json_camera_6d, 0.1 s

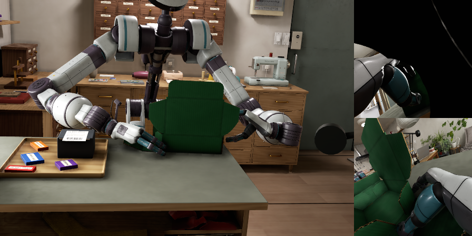R -80 105 1554, 78 48 40, 40 10 -91, 110, tips 32 -11 149, 30 101 156, 6 138 150. L 194 49 1600, -91 42 7, 42 88 23, 55, tips 21 -20 153, 30 -96 154, 6 -96 155. Base. Camera 1361, 6 -97 -24
{"right": {"position": [-0.080, 0.105, 1.554], "rotation": [0.478, -0.871, 0.109, 0.398, 0.104, -0.912], "gripper": 0.110, "thumb": [0.032, -0.011, 0.149], "index": [0.030, 0.101, 0.156], "middle": [0.006, 0.138, 0.150]}, "left": {"position": [0.194, 0.049, 1.600], "rotation": [-0.036, -0.242, 0.970, 0.422, 0.876, 0.235], "gripper": 0.055, "thumb": [0.021, -0.020, 0.153], "index": [0.030, -0.096, 0.154], "middle": [0.006, -0.096, 0.155]}, "base": [0.000, 0.000, 0.000]}

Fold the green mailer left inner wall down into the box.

{"right": {"position": [-0.078, 0.112, 1.557], "rotation": [0.476, -0.870, 0.129, 0.396, 0.081, -0.915], "gripper": 0.095, "thumb": [0.020, -0.006, 0.149], "index": [0.030, 0.092, 0.155], "middle": [0.006, 0.138, 0.150]}, "left": {"position": [0.188, 0.049, 1.599], "rotation": [-0.036, -0.244, 0.969, 0.446, 0.864, 0.234], "gripper": 0.055, "thumb": [0.021, -0.020, 0.153], "index": [0.030, -0.096, 0.154], "middle": [0.006, -0.096, 0.155]}, "base": [0.000, 0.000, 0.000]}
